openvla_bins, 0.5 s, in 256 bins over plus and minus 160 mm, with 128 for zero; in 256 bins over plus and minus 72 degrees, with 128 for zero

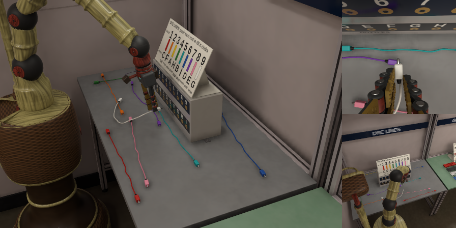R -74 -33 1539, 17 79 59, 40 49 -77, 13. Base. Camera 1737, -3 -85 -52

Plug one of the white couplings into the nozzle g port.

160 154 135 128 130 129 0 128 128 128
